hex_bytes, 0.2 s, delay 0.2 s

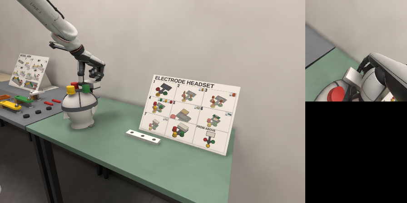R -319 254 878, 2 100 0, 45 -1 89, 33, tips 22 29 158, 23 102 160, 9 63 92, -14 59 81, -31 59 73. Base. Camera 1210, 1 36 93, 100 -4 0

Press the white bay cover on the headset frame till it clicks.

8047FB749800800800C118097F58198038118147FA8068158017F88188047F7828800800800
